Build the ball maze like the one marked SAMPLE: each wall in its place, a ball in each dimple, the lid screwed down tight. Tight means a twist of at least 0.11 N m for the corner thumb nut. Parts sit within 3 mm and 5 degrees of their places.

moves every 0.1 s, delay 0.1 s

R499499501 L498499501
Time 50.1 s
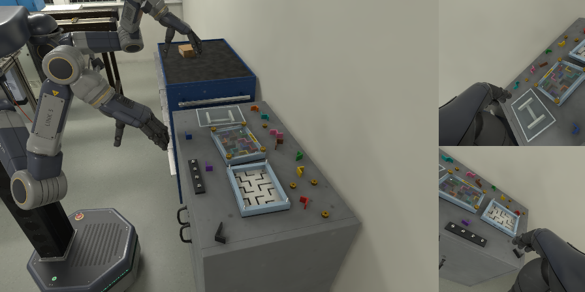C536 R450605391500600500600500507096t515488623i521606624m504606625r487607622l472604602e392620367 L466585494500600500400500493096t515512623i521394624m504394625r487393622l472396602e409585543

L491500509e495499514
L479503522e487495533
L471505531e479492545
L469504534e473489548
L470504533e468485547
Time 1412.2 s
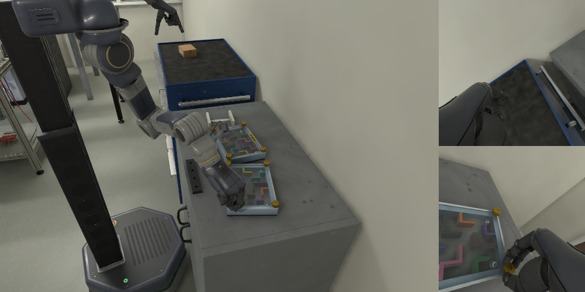C536 R506650382500600500579500438010t514534624i524557625m506560625r490543556l478541551e443629453 L444587576500600500406500467071t515512623i515396624m506456574r490459566l479461560e347559589

Rt502510497i499495499m500495498
Rt499500500i500500501m500501500
Rt499498500i500501500m500502500
Rt499497500i500503500m500503500
Rt500497500i500504500m500504500
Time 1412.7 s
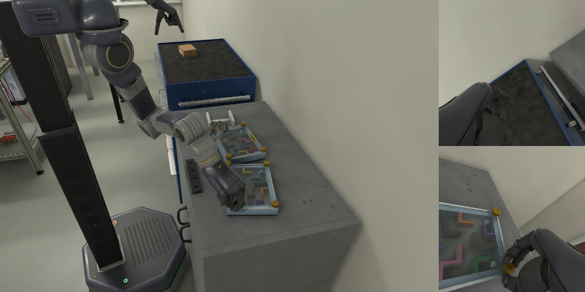C536 R506650382500600500579500438015t513531624i525560626m506563625r490543556l478541551e443629453 L444587576500600500406500467071t515512623i515396624m506456574r490459566l479461560e347559589

Rt501494500i500509499m500506500r500500503l500500502
R499500499i499508499m500504500r500499504l500499503
Rt501497500i499505500r500498507l501498506
Rl500499503
Ri500499500r499500504
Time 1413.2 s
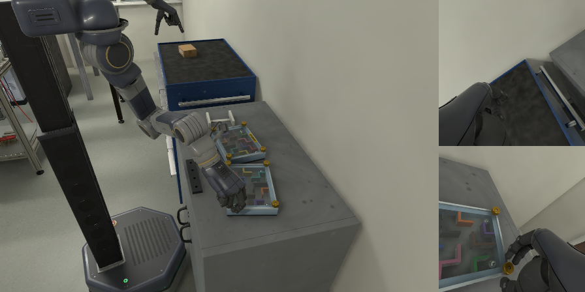C536 R506650381500600500579500438028t514525624i524569625m506568625r490541563l478540556e443629453 L444587576500600500406500467071t515512623i515396624m506456574r490459566l479461560e347559589

Ri500499500r500500502l500500502
Rm501501500r500500502
hold
Rr500500501l500500502
hold
hold
Rl501499501
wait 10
R499497499
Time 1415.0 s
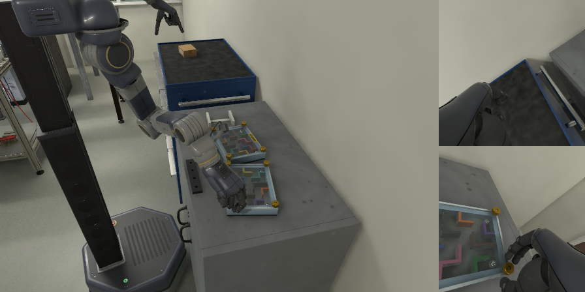C536 R506650381500600500579500439028t514525624i524568625m507569625r490541566l479539560e443629453 L444587576500600500406500467071t515512623i515396624m506456574r490459566l479461560e347559589

R499492499
R499487499
R501483499t501498500i500502500m500502500
R513484500500498500500
R526488500500495500500
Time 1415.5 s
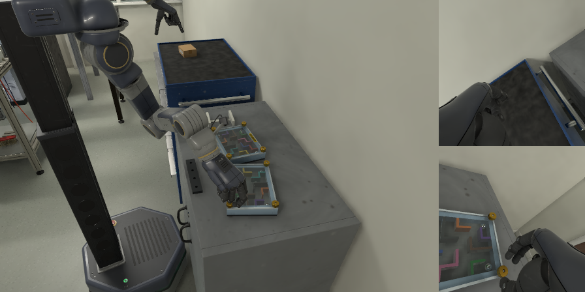C536 R508643382500600500580500440031t515524624i524570625m507570625r490541566l479539560e450628452 L444587576500600500406500467071t515512623i515396624m506456574r490459566l479461560e347559589

R535493499500494500500
R538497498500493500500
R539499498500493500500e530485498
R539500498500493499500e527485497
R536505499500494499500e520489495
